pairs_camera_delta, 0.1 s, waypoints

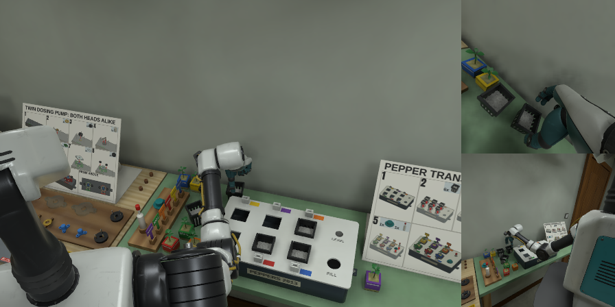R 15 91 1335, 6 78 63, 17 -63 76, 70, tips 15 4 124, 23 89 125, 6 89 125, -10 40 66, -22 39 59. Base. Camera 997, -6 -78 -63

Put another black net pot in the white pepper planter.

position x=+2 y=+19 z=+15 rotation rx=+0.1 ry=+0.2 rz=+0.4 grip=+1 thumb thumb_x=+0 thumb_y=+0 thumb_z=+0 index index_x=+1 index_y=+1 index_z=+0 middle middle_x=+0 middle_y=+0 middle_z=+0 ring ring_x=+0 ring_y=+0 ring_z=+0 little little_x=+0 little_y=+1 little_z=+0 | base forward=+0 left=+1 turn_left=+0.0
